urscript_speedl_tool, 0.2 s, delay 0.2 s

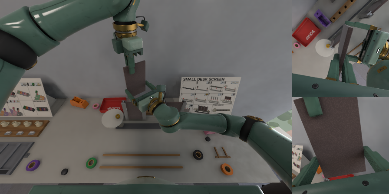R -39 306 346, -58 0 81, 81 0 58, 99. L -60 208 342, -1 100 0, 58 0 -82, 7. Base. Head 0 47. Camera 670, 0 73 68, 100 0 0

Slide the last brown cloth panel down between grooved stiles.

speedl(in_tool([0.000, 0.000, 0.000, 0.00, 0.00, 0.00]), a=5) # right
rq_move(0) # right
speedl(in_tool([0.000, 0.000, 0.000, 0.00, 0.00, 0.00]), a=5) # left
rq_move(254) # left
set_base([0.000, 0.000, 0.00])
set_head([0.00, 0.00])
